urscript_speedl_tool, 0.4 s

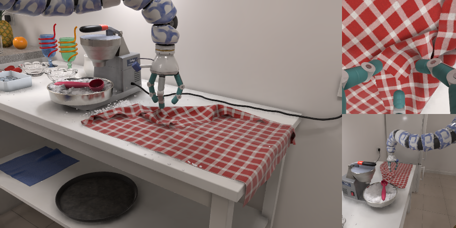R -12 328 962, 0 100 0, 16 0 99, 52, tips 0 -34 147, 30 17 147, -29 17 146. Camera 406, 1 36 93, 100 -3 0

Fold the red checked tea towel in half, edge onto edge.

speedl(in_tool([-0.001, 0.001, 0.002, 0.00, -0.01, 0.02]), a=5)
rq_move(162)
set_thumb([0.000, 0.000, 0.000])
set_index([0.000, 0.000, 0.000])
set_middle([0.000, 0.000, 0.000])
